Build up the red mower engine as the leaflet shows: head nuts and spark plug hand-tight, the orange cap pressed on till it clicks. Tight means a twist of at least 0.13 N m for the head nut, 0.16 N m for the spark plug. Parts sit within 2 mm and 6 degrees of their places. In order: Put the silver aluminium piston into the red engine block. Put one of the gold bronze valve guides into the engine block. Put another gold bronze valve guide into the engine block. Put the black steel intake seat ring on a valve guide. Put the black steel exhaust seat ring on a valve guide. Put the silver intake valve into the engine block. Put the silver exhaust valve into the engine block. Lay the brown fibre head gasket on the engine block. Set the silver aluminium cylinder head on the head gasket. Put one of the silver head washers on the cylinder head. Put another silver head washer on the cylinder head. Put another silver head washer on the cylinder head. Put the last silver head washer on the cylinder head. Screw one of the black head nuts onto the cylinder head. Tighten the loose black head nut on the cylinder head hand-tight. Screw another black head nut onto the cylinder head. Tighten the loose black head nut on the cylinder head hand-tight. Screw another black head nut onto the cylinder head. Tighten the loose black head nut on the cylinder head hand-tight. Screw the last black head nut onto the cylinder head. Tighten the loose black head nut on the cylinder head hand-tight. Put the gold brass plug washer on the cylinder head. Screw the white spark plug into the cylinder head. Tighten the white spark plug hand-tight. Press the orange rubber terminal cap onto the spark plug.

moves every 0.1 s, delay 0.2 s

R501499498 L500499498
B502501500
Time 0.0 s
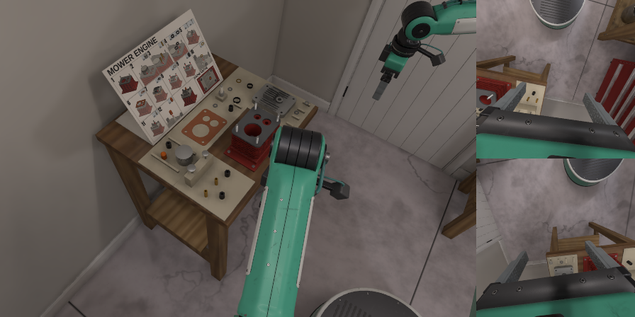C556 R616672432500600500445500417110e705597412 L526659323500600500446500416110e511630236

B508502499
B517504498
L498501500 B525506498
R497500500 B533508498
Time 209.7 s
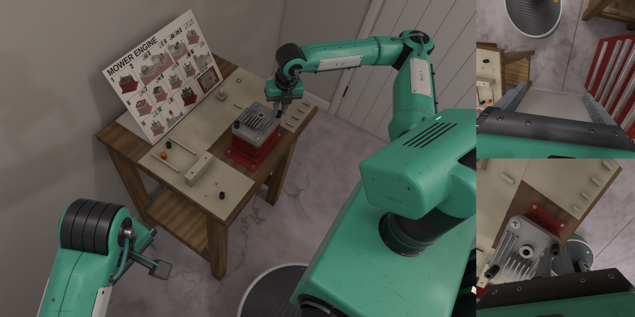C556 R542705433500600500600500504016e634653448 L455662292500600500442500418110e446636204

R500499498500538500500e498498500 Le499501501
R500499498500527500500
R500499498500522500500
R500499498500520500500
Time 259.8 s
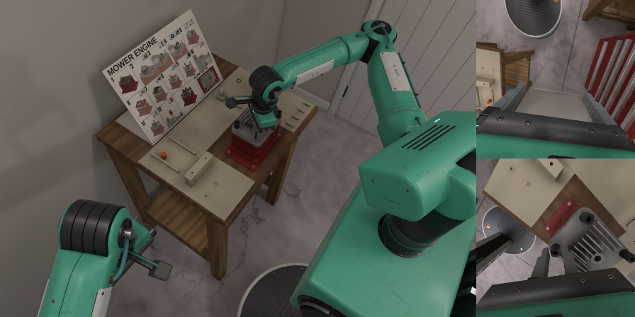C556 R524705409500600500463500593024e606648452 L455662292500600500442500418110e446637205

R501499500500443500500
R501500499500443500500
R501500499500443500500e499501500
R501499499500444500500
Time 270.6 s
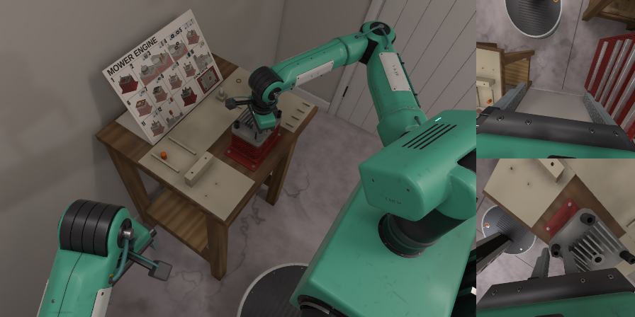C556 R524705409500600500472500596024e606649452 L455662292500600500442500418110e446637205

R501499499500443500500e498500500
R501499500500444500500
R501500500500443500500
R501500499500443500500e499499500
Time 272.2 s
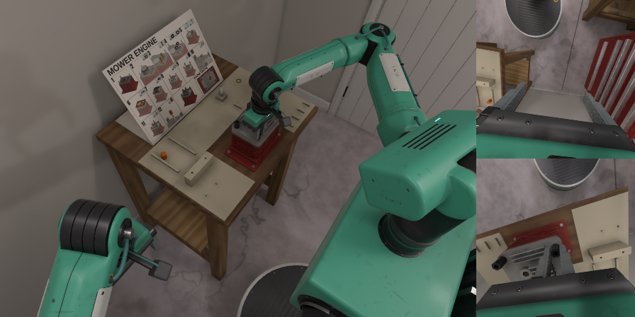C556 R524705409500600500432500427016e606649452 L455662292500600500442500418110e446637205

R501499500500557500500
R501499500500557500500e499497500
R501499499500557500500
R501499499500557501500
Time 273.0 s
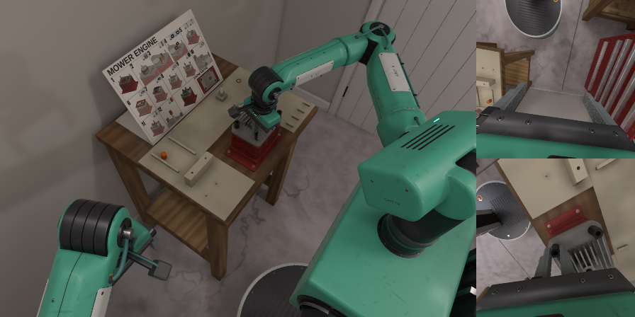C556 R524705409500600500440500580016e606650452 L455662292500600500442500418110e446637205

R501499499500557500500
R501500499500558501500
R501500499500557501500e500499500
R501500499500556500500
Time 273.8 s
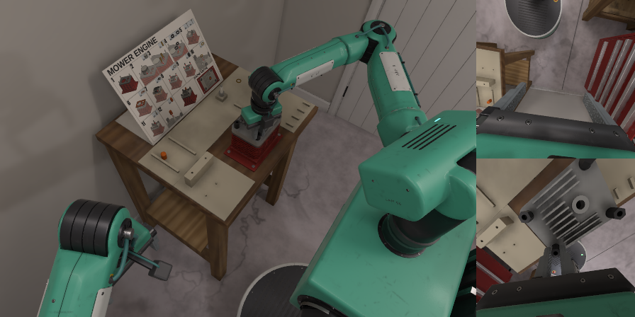C556 R524705409500600501594500535016e606648452 L455662292500600500442500418110e446637205

R501499498500557501500
R501499499499553500500
R501499499499533500500e500498500
R501499499500512501500
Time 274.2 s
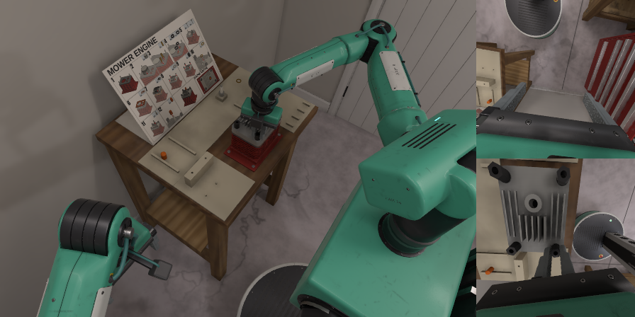C556 R524705409500600501587500451016e606648452 L455662292500600499442500418110e446636205

hold
hold
R500499499500476500515
R500499499500453500508
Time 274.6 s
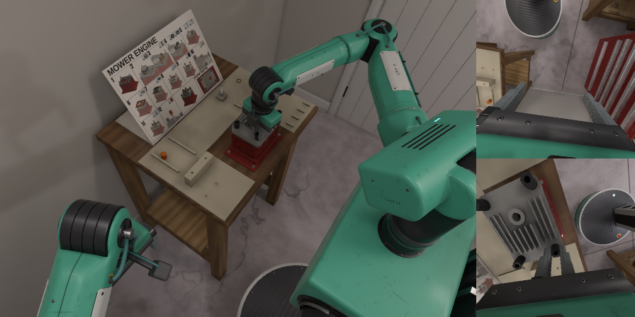C556 R524705409500600501569500427016e606647452 L455662292500600500442500418110e446636205

R501499499500445500500
R501500499500446500500e499499500
R501500500500445500500
R501499500500445500500
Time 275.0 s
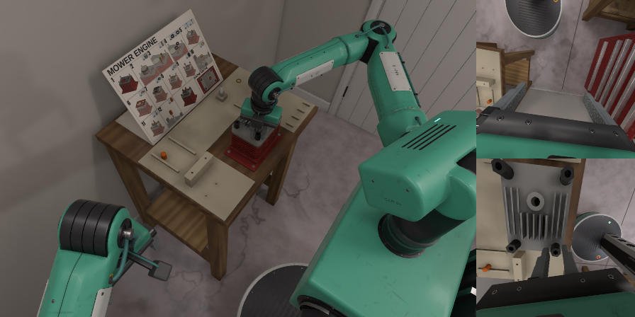C556 R524705409500600500597500475024e606648452 L455662292500600500442500418110e446636205

R501499499500445500500
R501500499500446501500e500500500
R501499500500446501500
R501499500500445500500
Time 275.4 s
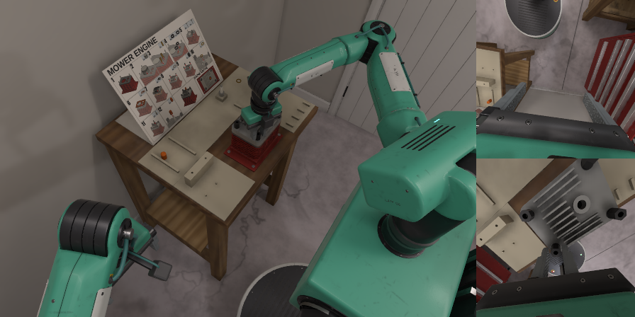C556 R524705409500600500583500556024e606649452 L455662292500600500442500418110e446637205

R501500499501446500500
R501499500500446500500e499500500
R501499500500446500500
R501499499500446500500
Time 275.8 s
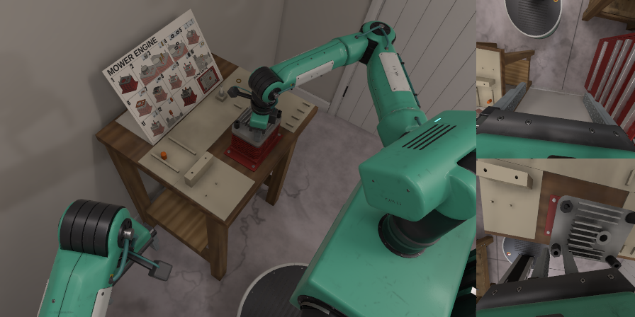C556 R524705409500600500525500597024e606649452 L455662292500600500442500418110e446637205

R501499499500445500500e499498500
R501499500500445500500
R501499500500445500500
R501500499500445500500
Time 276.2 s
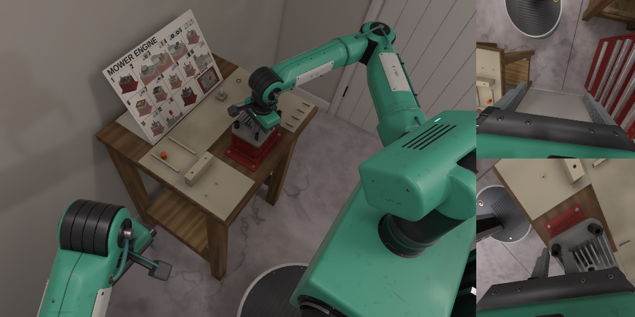C556 R524705409500600500437500577024e606649452 L455662292500600500442500418110e446637205

R501499500500445500500e499499500
R501499500500450500500
R501499499500469500500
R501500499500494500476
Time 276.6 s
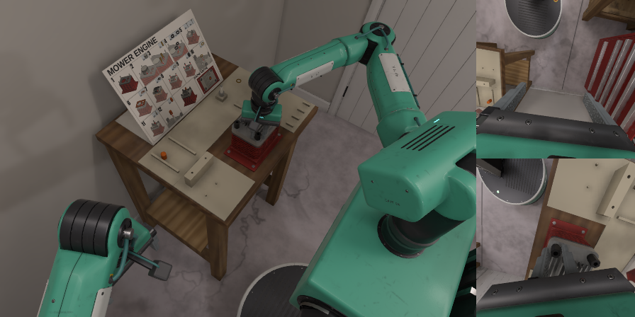C556 R524705409500600500400500504024e606649452 L455662292500600500442500418110e446637205

R501499500500520500500
R501499500500542500500
R501499500500551500500
R501499500500552500500e499496500
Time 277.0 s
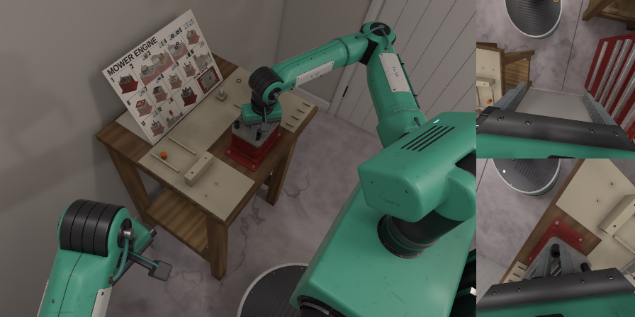C556 R524705409500600500401500483016e606650452 L455662292500600500442500418110e446637205

R501499500500553500500
R501499500500553500500
R501499500500552500500
R501499499500552500500
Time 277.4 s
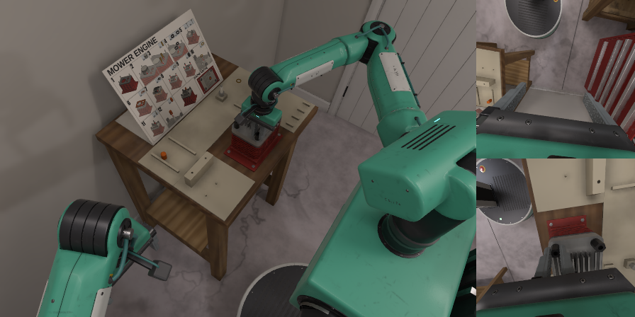C556 R524705409500600500417500556016e606649452 L455662292500600500442500418110e446636205

R502499499500552500500e500496500
R502499499500553500500
R502499499500552500500
R502499499500551500500
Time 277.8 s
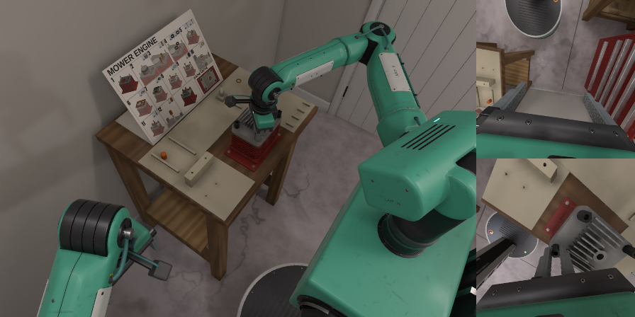C556 R523705409500600500492500600016e606649452 L455662292500600500442500418110e446637205

R502499499500552500500
R501499499500552500500e498496500
R501499498500552500500
R501499498500552500500
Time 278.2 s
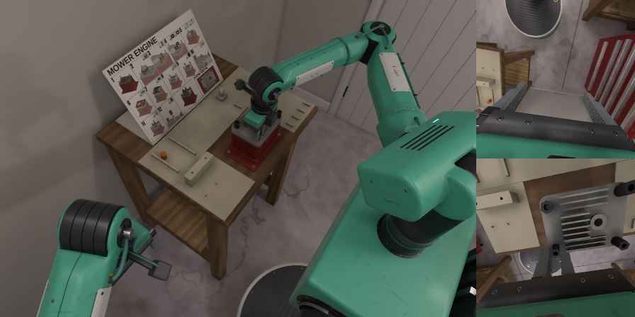C556 R524705409500600500558500581016e606649452 L455662292500600500442500418110e446637205

R501499498500552500500
R501499498500549500500
R501499498500538500500e498497500
R501499498499527500500
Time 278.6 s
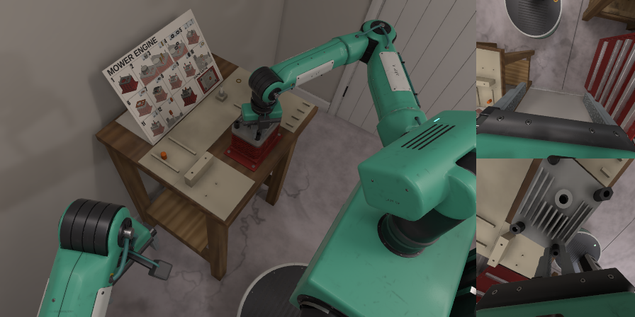C556 R524705409500600501600500504016e606648452 L455662292500600499442500418110e446637205

R501499498499522500500
R501499498500520500500
R501499498500514500500
R500499498500509500500
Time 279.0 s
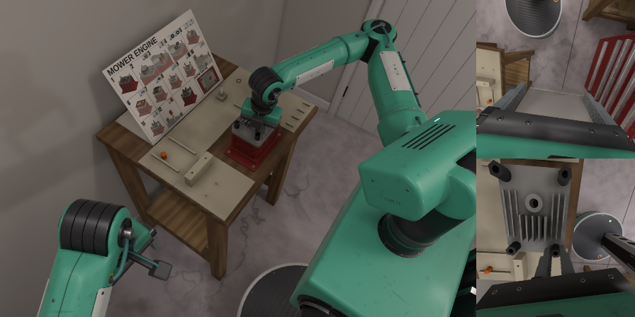C556 R524705409500600500593500462016e606648452 L455662292500600500442500418110e446637205

R501499499500499500500
hold
hold
hold
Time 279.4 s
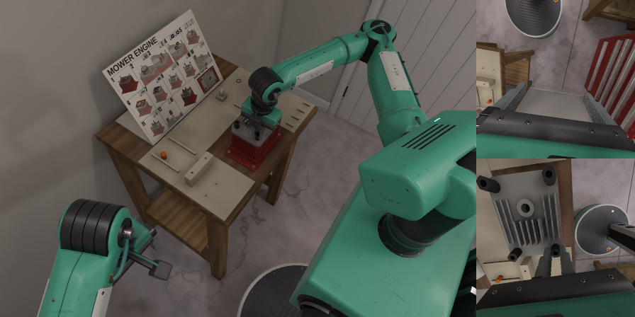C556 R524705409500600501584500446016e606648452 L455662292500600499442500418110e446637205

hold
R501499499500503500500
R501499499500507500500
R501499499500510500500
R501499499500510500500
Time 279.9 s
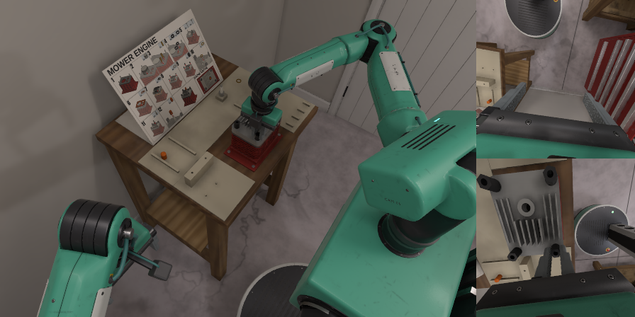C556 R524705409500600501585500448016e606648452 L455662292500600500442500418110e446637205

R501499499500507500500
R501499499500503500514
R501499499500502500508
hold
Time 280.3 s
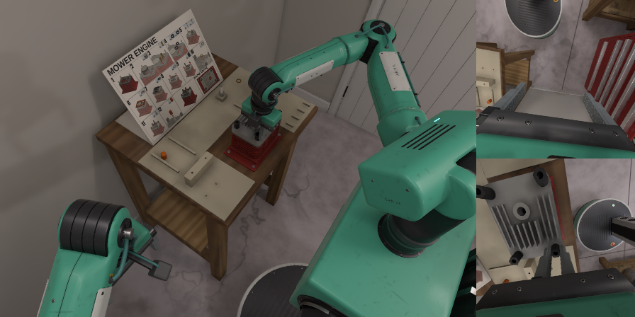C556 R524705409501600501579500438016e606648452 L455662292500600500442500418110e446637205

hold
hold
hold
R501492500
R501486502
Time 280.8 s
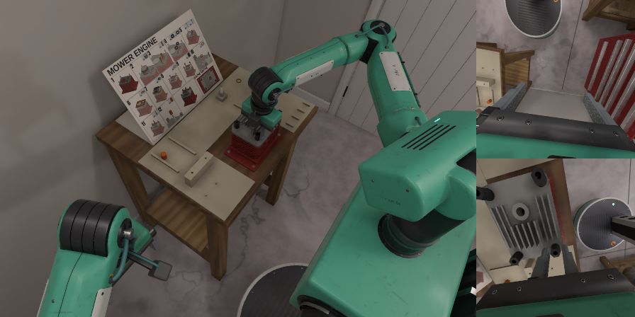C556 R524705409501600501578500437024e606648452 L455662292500600500442500418110e446637205

R499484515
R497486530499499501510
R495492546
R494497557500499500500e512500500
